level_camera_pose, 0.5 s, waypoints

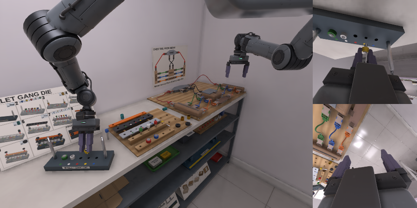R 501 234 962, 0 100 0, 100 0 -8, 94. L -297 411 494, 0 87 -50, 100 0 -1, 18. Base. Camera 490, -1 40 92, 100 2 0
R625559491500600500600500492094 L426603373500587450600500499018 B500500500

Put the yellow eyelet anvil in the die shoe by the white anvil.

R625559491500600500600500493094 L426605375500574433600500500000
